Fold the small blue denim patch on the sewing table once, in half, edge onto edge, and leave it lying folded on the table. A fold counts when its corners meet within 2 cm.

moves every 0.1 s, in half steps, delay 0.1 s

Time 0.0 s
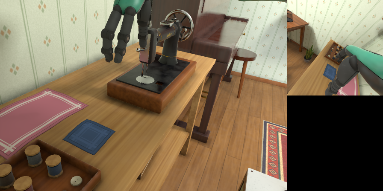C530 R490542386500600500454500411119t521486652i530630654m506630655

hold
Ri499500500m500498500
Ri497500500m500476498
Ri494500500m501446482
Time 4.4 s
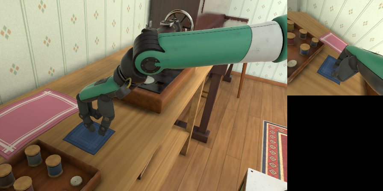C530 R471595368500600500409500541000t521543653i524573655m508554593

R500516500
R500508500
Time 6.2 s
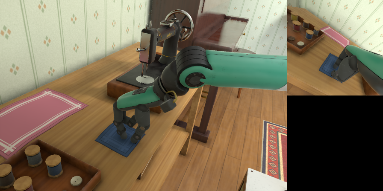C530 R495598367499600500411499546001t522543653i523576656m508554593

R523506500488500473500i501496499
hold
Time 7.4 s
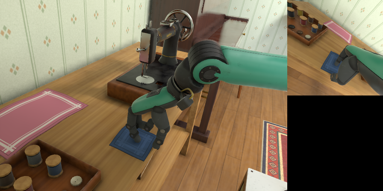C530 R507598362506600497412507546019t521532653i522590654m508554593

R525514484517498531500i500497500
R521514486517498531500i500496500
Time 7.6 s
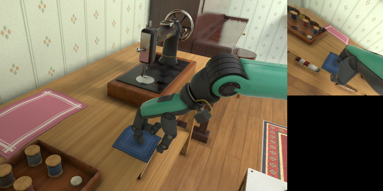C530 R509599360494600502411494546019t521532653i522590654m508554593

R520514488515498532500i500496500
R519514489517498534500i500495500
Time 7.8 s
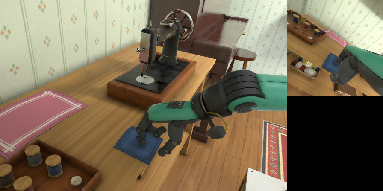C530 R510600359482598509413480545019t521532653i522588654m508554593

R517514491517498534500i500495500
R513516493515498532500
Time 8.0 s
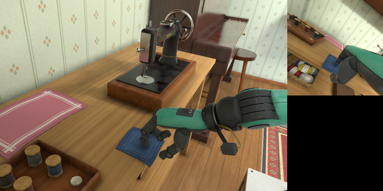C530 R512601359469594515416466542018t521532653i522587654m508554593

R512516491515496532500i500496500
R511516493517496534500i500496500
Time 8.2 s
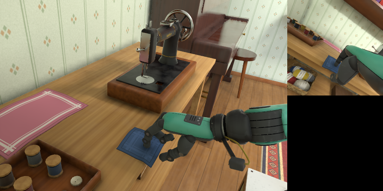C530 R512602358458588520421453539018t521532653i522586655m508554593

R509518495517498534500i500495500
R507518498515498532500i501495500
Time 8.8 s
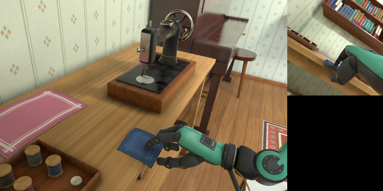C530 R513605358431565531441424527018t521532653i522587655m508554593

R500504500500500500500i501492498
hold
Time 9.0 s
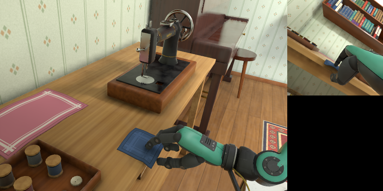C530 R513605358431565531441424527018t521532653i522586656m508554593

Ri501491498
R503504500
Rt500499500i501493499
Rt500504500i500498499
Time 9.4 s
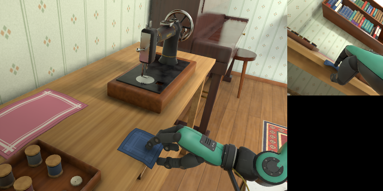C530 R513605358431565531441424527017t521532653i522585655m508554593

Ri500499500
R502502501i500499500
Rt500503500i500499500
Rt500503500i500499500
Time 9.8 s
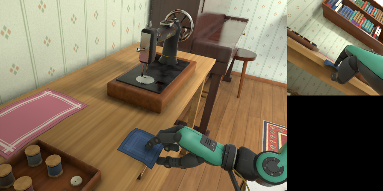C530 R513605357431565531441424527013t522536653i522587655m508554593

Rt500503500
Rt500503500i500499500
Rt500503500
Rt500503500
hold
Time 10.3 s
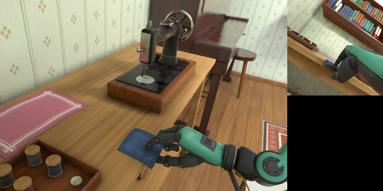C530 R513605358431565531441424527009t522541653i522587655m508554593

Rt499503500
hold
Rt500503500
Rt500503500
Rt500503500
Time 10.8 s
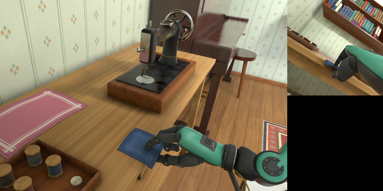C530 R513605358431565531441424527006t521544653i522587655m508554593

Rt500503500
Rt500503500
Rt500503500
Rt500503500
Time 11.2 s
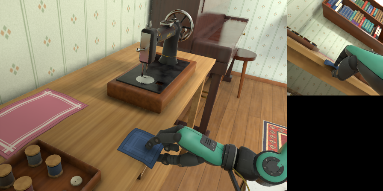C530 R513605358431565531441424527003t521547653i522587655m508554593

Rt500503500
Rt500503500
Rt500503500
Rt500503500
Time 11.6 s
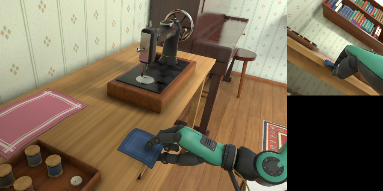C530 R513605358431565531441424527000t522551653i522587655m508554593

Rt500504500
R500502500t500503499i501494499
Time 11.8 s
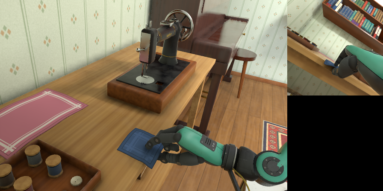C530 R513605358431565531441424527000t522553653i522587655m508554593

Rt501507497i502489498m500500497
Rt501511495i502484496m500499496
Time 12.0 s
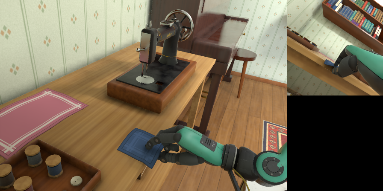C530 R513605357431565531441424527000t522555653i522587655m508554593

R502502501t501507497i502486497
Rt499500500i501493499m500500496
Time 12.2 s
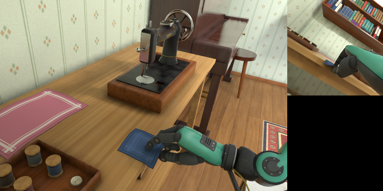C530 R513605357431565531441424527000t522559650i523583654m508554590

Rt499497501i500496499m500500496
hold
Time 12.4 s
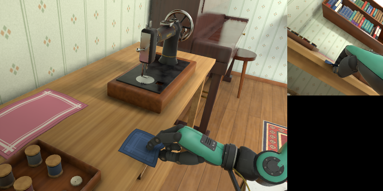C530 R513604357431565531441424527000t522560650i523583654m508554588

Rm500501499
hold
hold
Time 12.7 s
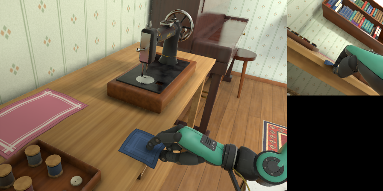C530 R513605357431565531441424527000t522557651i523583654m509554585

R500500503497500490500
R498492506490502477500
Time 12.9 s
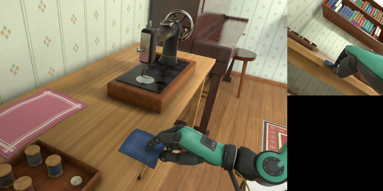C530 R513605357431565531440424527000t522557651i523583654m509555586

R496484505487502472500
R493480502485500470500
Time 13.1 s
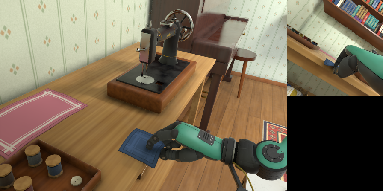C530 R513603358438573529434432531000t522557651i523582654m509555586

R492480504487500472500i500497500
R488478506487500472500
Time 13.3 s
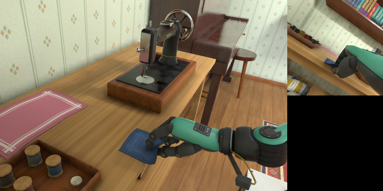C530 R512602358447581524426442534000t522556652i523579653m509555586

R485478506486500469500
R483480505485500468500
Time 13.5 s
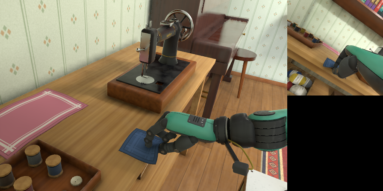C530 R511600359456588520421452537000t521556652i523579654m509555586

R482482506484500465500t500503500i500498500
R481484508484498465500t500504499i500497499m500500499
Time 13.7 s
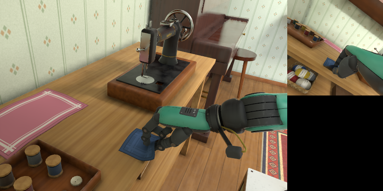C530 R510598359468593515415464540000t522557651i523579654m509555586

R481486508484498465500t501504499i501496499m500500498
R481488508484500465500t501505498i501495499
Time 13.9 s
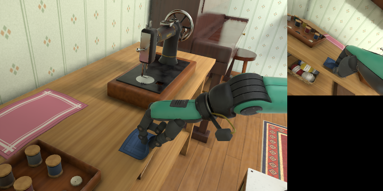C530 R508597360480598509411478540000t522558652i523578654m509555585

R480490510483500466500t501506498i501494499m500500498
R485494506489500476500t501507497i501493498m500500498
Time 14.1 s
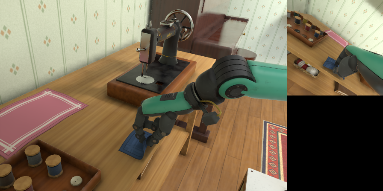C530 R507596360493600503409493541000t522558652i524578654m509555584

Rt501508497i501492498m500501497
Rt501509497i501491498
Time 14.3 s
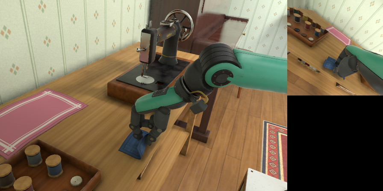C530 R506595361501600499409501541000t522558652i524578654m509555583

Rt501510497m500501498
Ri501491497m500500498
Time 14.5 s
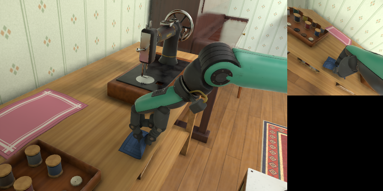C530 R506595361501600499409501541000t522558652i524577654m509556581

Rt501511496i501490497
hold
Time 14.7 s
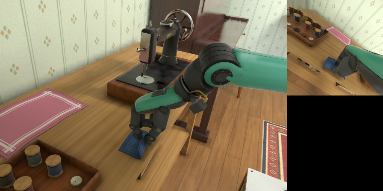C530 R506595361501600499409501541000t522558652i523578654m509556580

hold
hold
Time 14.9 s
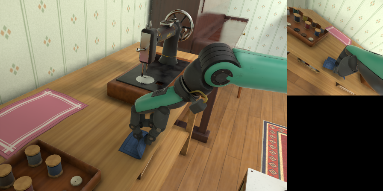C530 R506595361501600499409501541000t521558652i523578654m509555579

hold
R489500507491500485500
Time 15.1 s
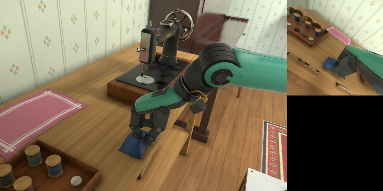C530 R506595361501600499409501541000t521558652i523578654m509555579

R477500513485500470500
R469496514485500468500
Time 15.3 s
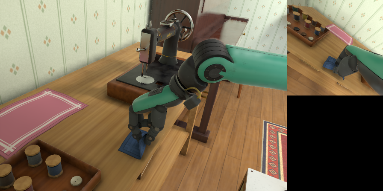C530 R505596362508600495409510541000t521558652i523578654m509555579

R469498514483500469500
R470500515483500469500
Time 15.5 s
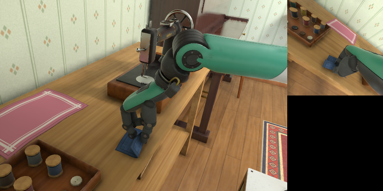C530 R502596363521597489412523540000t521558652i523578654m509555579

R475500513483500469500
R483498509485500473500
